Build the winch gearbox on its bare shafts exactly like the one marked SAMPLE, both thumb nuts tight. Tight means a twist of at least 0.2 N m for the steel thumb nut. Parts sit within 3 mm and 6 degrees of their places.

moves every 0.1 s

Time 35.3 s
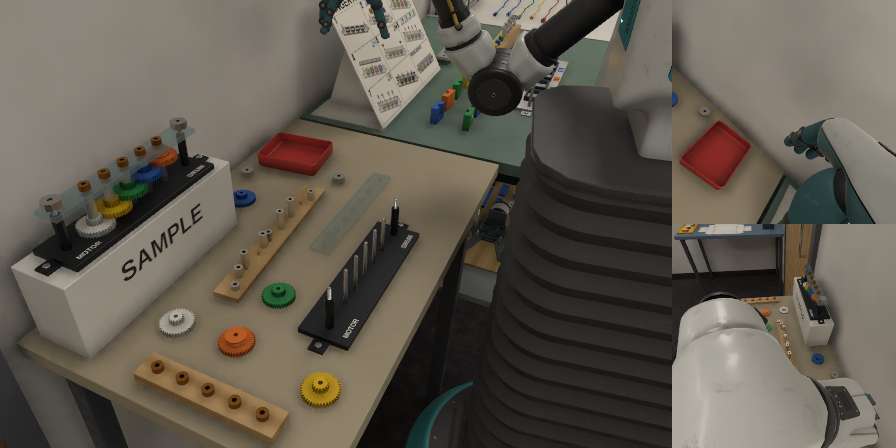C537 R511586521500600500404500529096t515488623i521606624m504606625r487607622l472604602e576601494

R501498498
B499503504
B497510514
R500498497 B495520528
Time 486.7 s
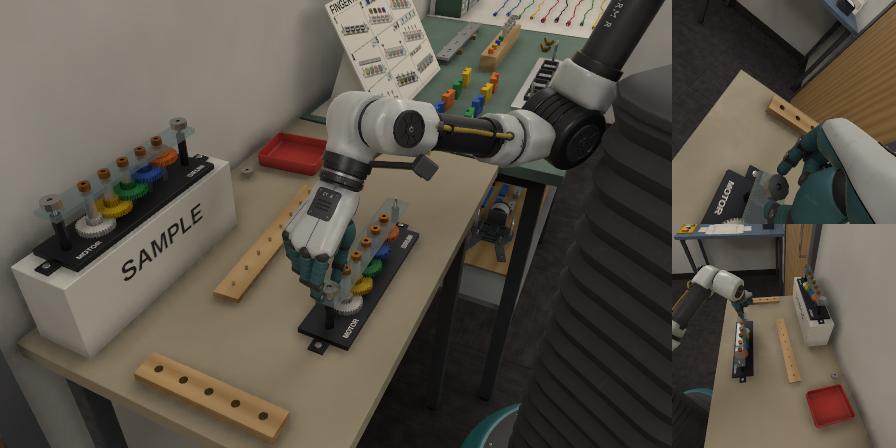C537 R499631391500600501447501415016t512525625i517568625m507544570r490541562l479541556e584595437

Rt485505500i513495500
Rt487508500i513493500
Rt494509500i506492500
Rt502510500i499491499
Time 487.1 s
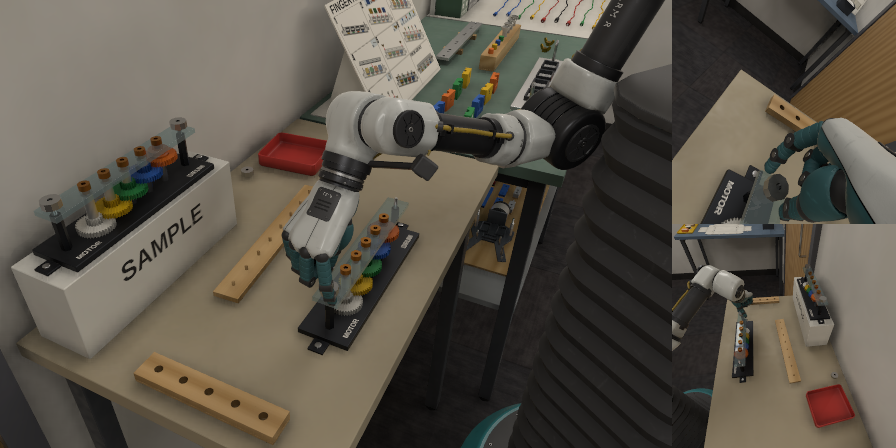C537 R499631391500600501447501415005t498532625i531561626m507544570r490541562l479541556e584595437

Rt508511500i494489498
Rt510507500
Ri495493498
Rt509505499i495494497
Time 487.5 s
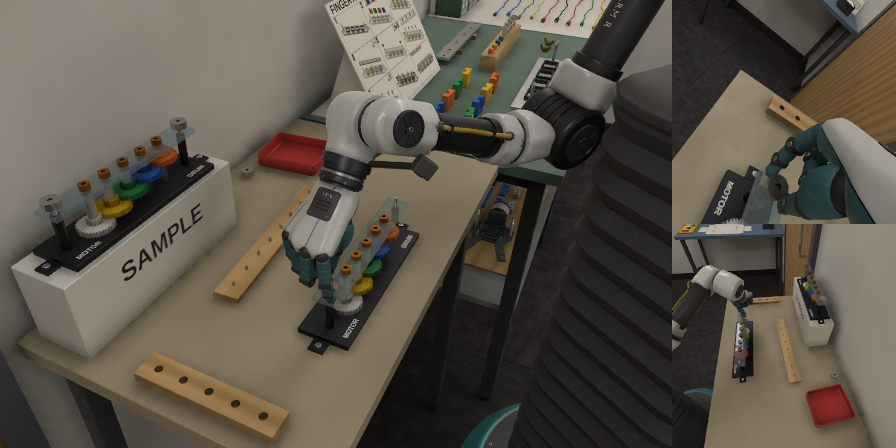C537 R499631391500600501447500415002t502535625i527559626m507544570r490541562l479541556e584595437

Rt509505499
Rt510505499i494494497
Rt511506498i494494497
Rt511506498i493493497
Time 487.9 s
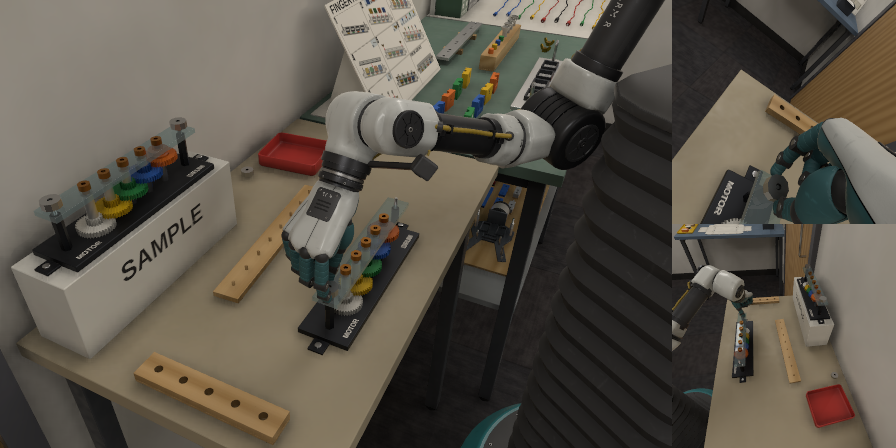C537 R499631391500600501447500415007t506531625i522562626m507544570r490541562l479541556e584595437

Rt511508498i494492497
Rt510509498
Rt506499500i497501500
Rt504498500i498503500
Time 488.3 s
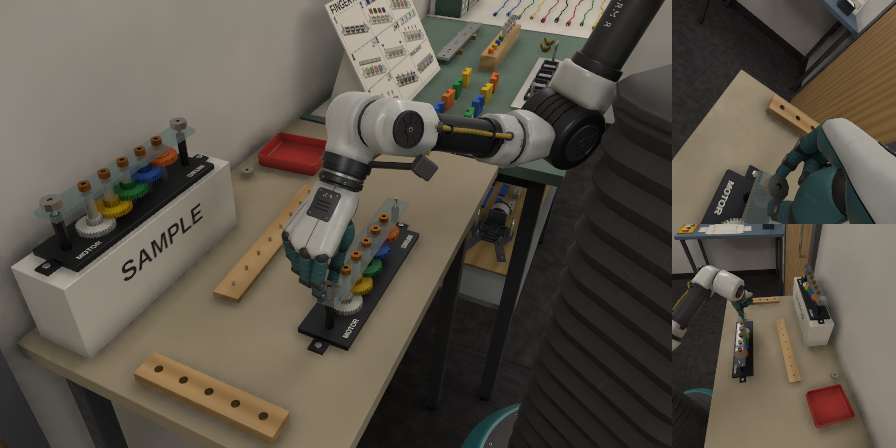C537 R499631391500600501447501415011t512528625i516564626m507544570r490541562l479541556e584595437

Rt504496500i499506500
Rt500497500i502504500
Rt493499500i507502500
Rt487503500i512497500
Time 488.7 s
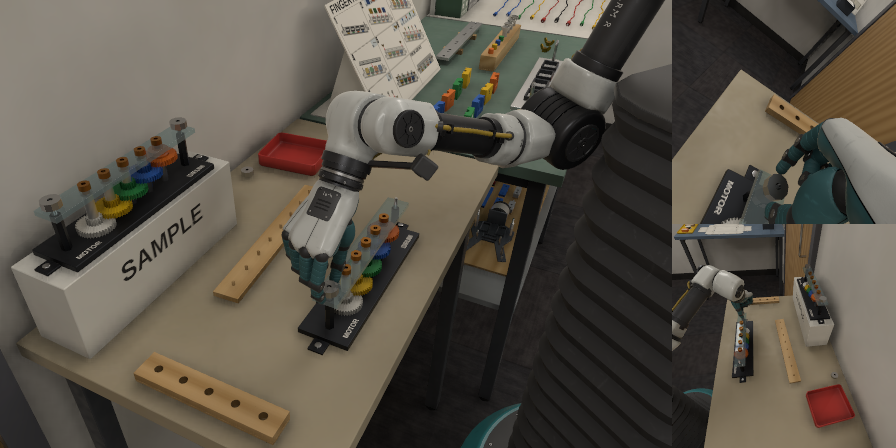C537 R499631391500600501447500415016t510525625i520568626m507544570r490541562l479541556e584595437

Rt485507500i513493500
Rt491509499i509492499
Rt499510499i502491499
Rt506511499i496490498
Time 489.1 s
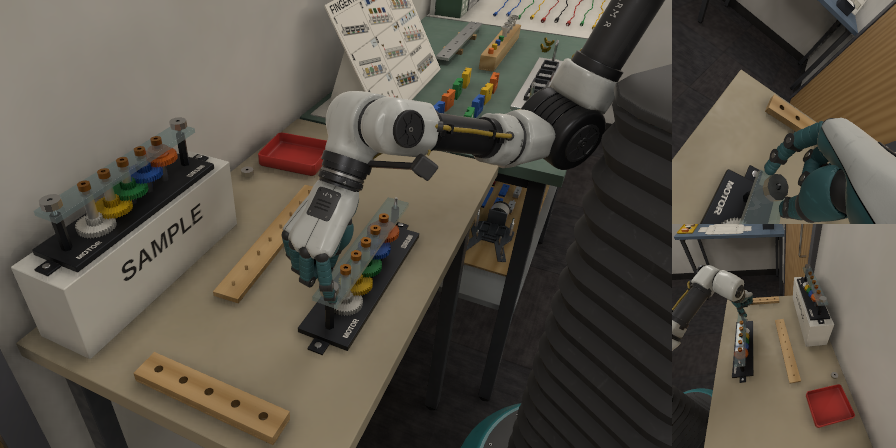C537 R499631391500600501447500415002t499535625i530559625m507544570r490541562l479541556e584595437

Rt509510500i494490498
Rt509505500i495493498
Ri495494498
Rt509505499i495494497
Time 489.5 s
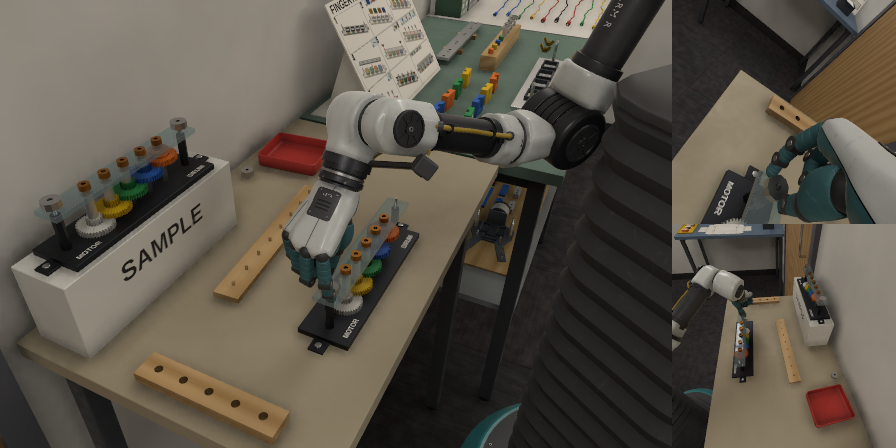C537 R499631391500600501447500415001t502535625i527559626m507544570r490541562l479541556e584595437

Rt510505499i494494497
Rt512505499i494494497
Rt513505499i494494498
Rt513506498i494493497
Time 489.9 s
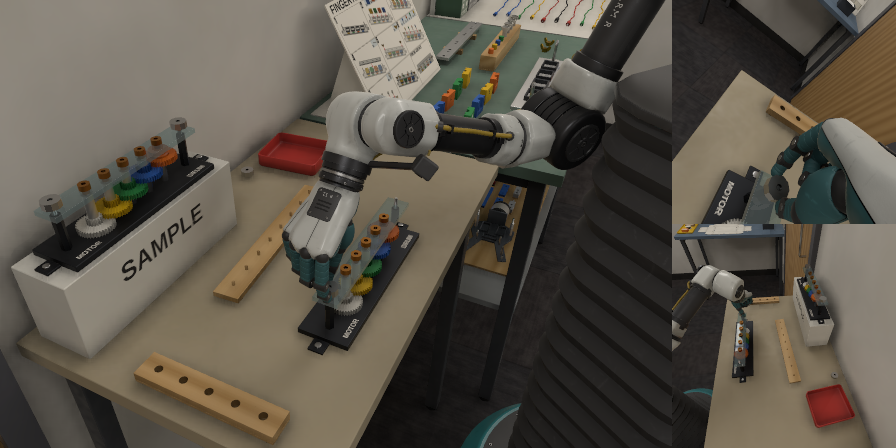C537 R499631391500600501447500415006t504532624i521562626m507544570r490541562l479541556e584595437

Rt513507498i494493497
Rt513508498
Rt507496501i497502500
Rt506493501i499506501
